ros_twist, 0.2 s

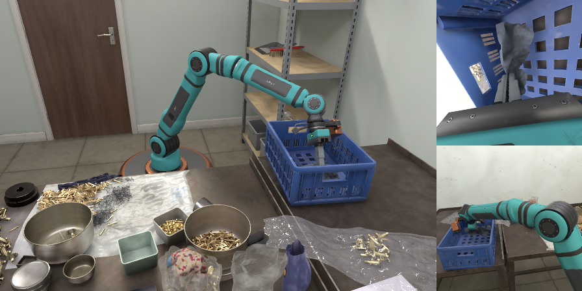R 799 570 880, 58 -5 -81, -81 8 -59, 3. Camera 1737 -24 1511, -86 18 -47, 20 98 1

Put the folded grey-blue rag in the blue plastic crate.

twist: {linear: {x: -0.014, y: 0.002, z: -0.079}, angular: {x: 0.00, y: 0.00, z: 0.00}}
gripper: {position: 0.004}
